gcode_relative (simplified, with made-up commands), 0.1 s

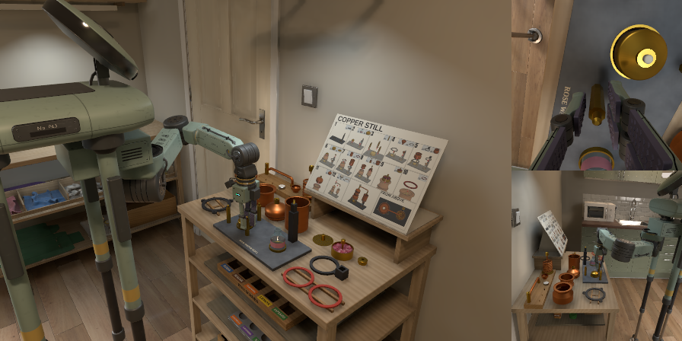R 529 -100 67, 0 -1 -100, 96 28 0, 23. Base. Camera -121 -1011 715, 56 74 -38, 80 -61 0

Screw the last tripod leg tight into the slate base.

G91 G1 X0.0 Y0.0 Z0.0 A0.3 B0.0 C12.2 S23.1
